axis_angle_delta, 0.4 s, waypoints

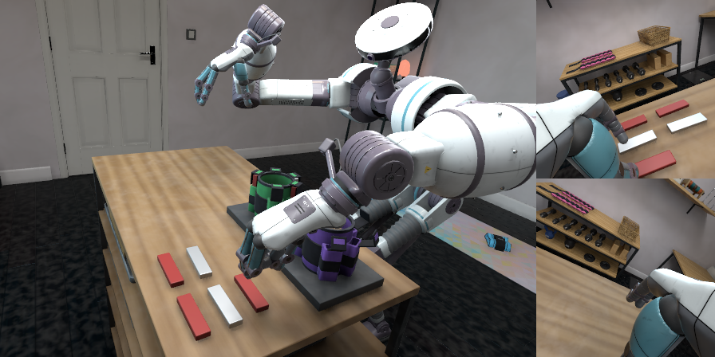R 732 19 259, 0 0 -100, 100 0 0, 119, tips 21 -13 152, 30 130 154, 6 130 155. L 788 601 94, 6 -28 -96, -98 -20 0, 19, tips 21 -30 153, 23 -86 155, 9 -54 92. Camera 980 1054 463, -34 -86 -39, -94 33 10

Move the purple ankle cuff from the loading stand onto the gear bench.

right position: 0.0 0.0 0.0
left position: 0.0 0.1 2.2; rotation: 0.44 -0.10 -0.89 3.9; gripper: 3.2; thumb: 0.0 1.0 0.0; index: -0.1 -0.9 0.0; middle: 0.0 0.0 0.0
